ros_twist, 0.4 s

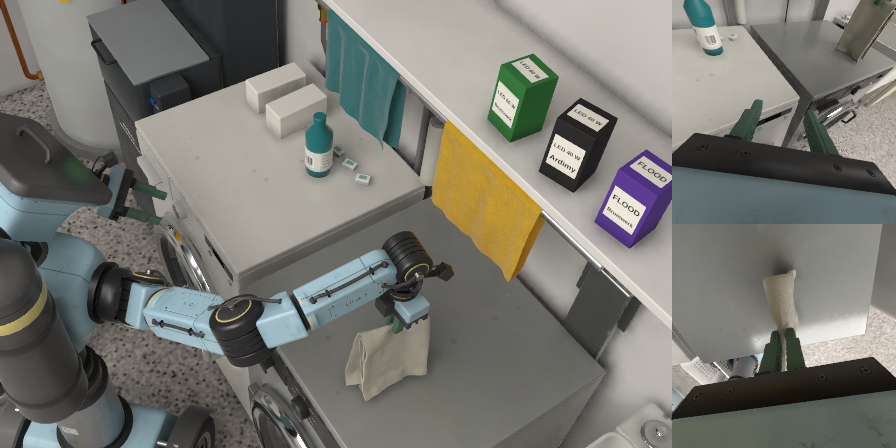R 58 -734 202, 0 0 -100, -70 -71 0, 8. L 270 -170 147, 17 -88 -45, -99 -15 -7, 58. Camera -727 -746 1422, 63 11 -77, 21 -98 3

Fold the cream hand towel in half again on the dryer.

right_twist: {linear: {x: 0.021, y: 0.022, z: -0.033}, angular: {x: -0.01, y: 0.00, z: 0.00}}
right_gripper: {position: 0.005}
left_twist: {linear: {x: 0.000, y: 0.000, z: 0.000}, angular: {x: 0.00, y: 0.00, z: 0.00}}
left_gripper: {position: 0.058}
